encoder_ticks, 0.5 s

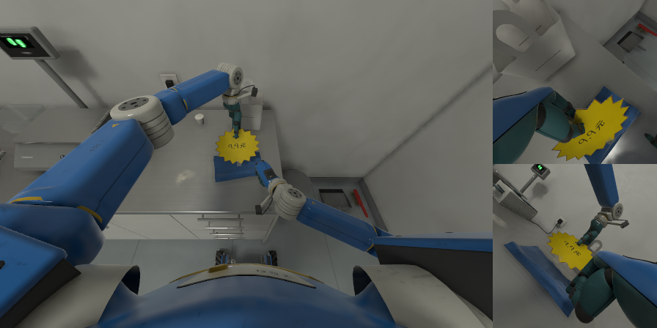R joints 12 40 -55 125 -24 -53 64, 473 -47 966, 47 17 -87, 82 29 50, 0, tips 21 43 81, 18 45 124, 6 43 75. L joints 77 19 -66 43 83 -92 37, 613 41 1036, -72 0 -70, -70 0 72, 0, tips 15 -40 124, 22 -51 125, 4 -51 125. Torso joints 750. Base. Head 0 55. Camera 126 -1 1530, 57 0 -82, 0 -100 0
2182,2507,1422,3471,1771,1442,2776,0,21,43,81,18,45,124,6,43,75,2923,2269,1292,2537,2995,999,2464,0,15,-40,124,22,-51,125,4,-51,125,750,0,0,2048,2048,2675

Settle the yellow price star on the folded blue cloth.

2187,2504,1410,3488,1767,1418,2774,0,21,44,81,17,47,125,6,43,76,2933,2264,1294,2527,2997,992,2462,0,16,-49,121,21,-44,123,4,-48,123,750,0,0,2048,2048,2675
